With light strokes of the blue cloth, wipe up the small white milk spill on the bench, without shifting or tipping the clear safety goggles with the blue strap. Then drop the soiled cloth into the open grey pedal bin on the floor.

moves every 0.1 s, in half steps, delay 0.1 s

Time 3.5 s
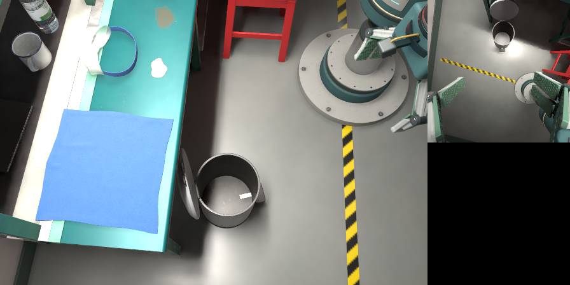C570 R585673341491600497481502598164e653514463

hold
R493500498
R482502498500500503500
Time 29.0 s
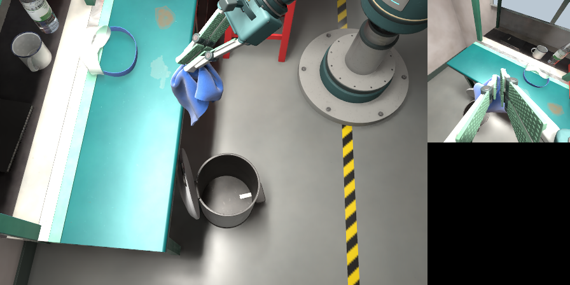C570 R485678365427564475461491592007e624522455

hold
R506502492500498500500
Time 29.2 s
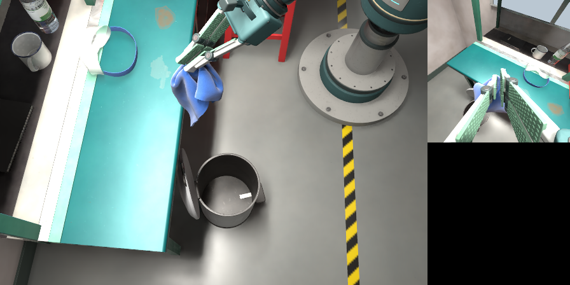C570 R485678365427564475461491592007e624522455

R513504479500496500500
R525508457500492500500
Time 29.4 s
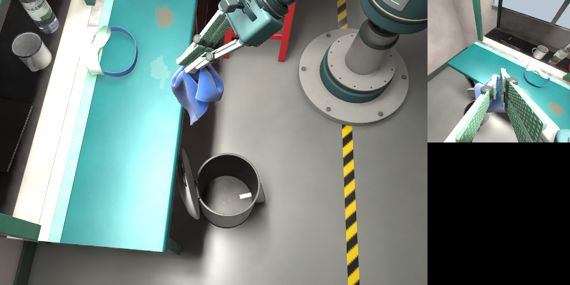C570 R486679363427564475460491591007e624523454

R537514440500490500500
R544528428500488500500
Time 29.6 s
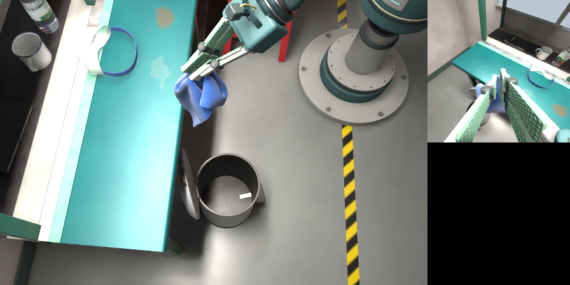C570 R489679358428564473458491590007e624523453

R547542425499486499500
R543558429500486497500
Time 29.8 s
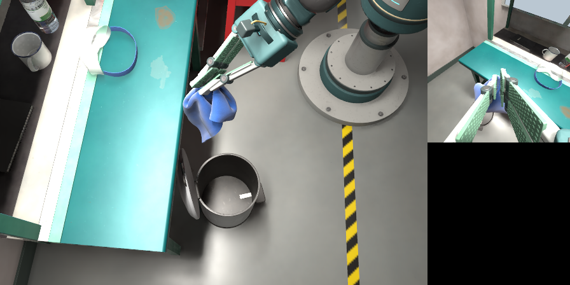C570 R494683350429564470454490588007e623524449

R538570439500488497500
R531582448500490497500
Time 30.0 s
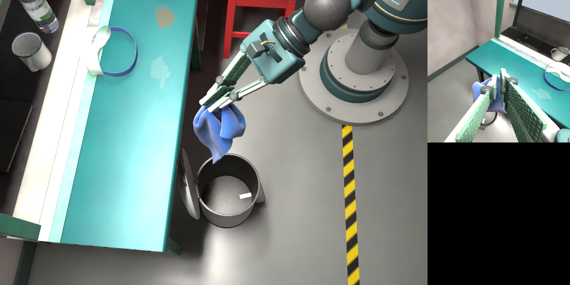C570 R499690343430564467451490586007e621527443

R525590462500490497500
R516598474
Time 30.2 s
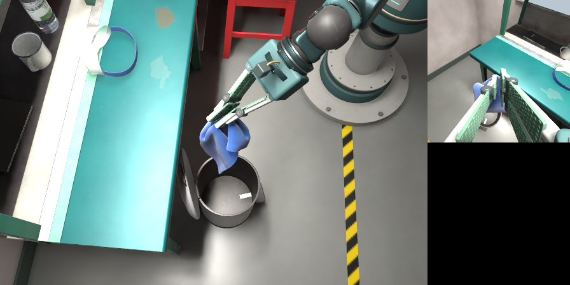C570 R502700337431563465448490585007e617532435

R510600482502494496500
R507600490
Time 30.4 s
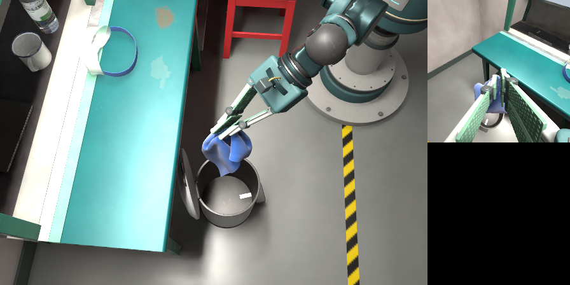C570 R504714334431562463446490584007e609542424

R503602497
R501602499503498492500
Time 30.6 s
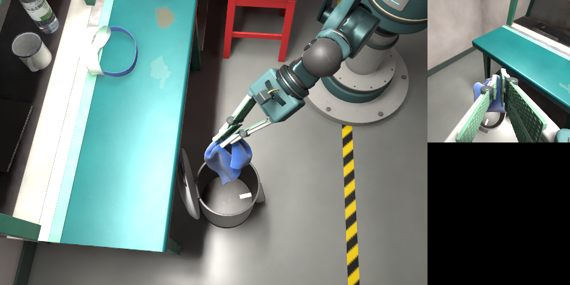C570 R504725334431562463446490583007e603549417

R500602500504500490500
R500602500507500487500
